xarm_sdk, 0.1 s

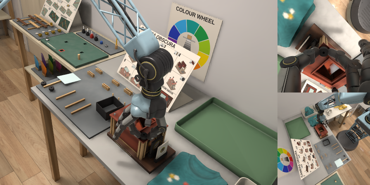R 556 -378 140, 0 1 -100, -60 80 1, 18, tips 0 -22 176, 30 95 176, 0 19 178, -30 95 176. Camera 55 -749 768, 62 52 -59, 69 -72 10
arm.set_servo_cartesian([555.9, -377.8, 140.3, 179.7, 0.3, -143.1])
arm.set_gripper_position(99)
arm.move_thumb(0.0, -21.9, 175.9)
arm.move_index(30.3, 95.1, 176.4)
arm.move_middle(0.0, 19.2, 177.8)
arm.move_ring(-30.3, 95.2, 175.8)

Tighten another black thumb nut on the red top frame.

arm.set_servo_cartesian([554.6, -378.2, 140.1, 179.7, 0.3, -151.1])
arm.set_gripper_position(15)
arm.move_thumb(0.0, 6.7, 162.0)
arm.move_index(30.3, 95.0, 176.4)
arm.move_middle(0.0, -22.5, 154.1)
arm.move_ring(-30.3, 94.8, 176.0)
